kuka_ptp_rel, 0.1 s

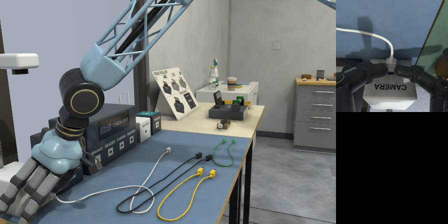R joints -6 57 2 79 -31 23 -39, 960 72 48, 42 -12 -90, 29 96 1, 9, tips 0 -19 158, 30 97 175, 0 14 160, -30 97 175. Torso joints 505. Camera 603 678 382, 11 -97 -21, -99 -11 -1

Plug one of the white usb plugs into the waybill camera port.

PTP_REL {A1 0.09, A2 0.14, A3 0.13, A4 -0.39, A5 0.05, A6 0.25, A7 -0.16}
GRIP(0.0)
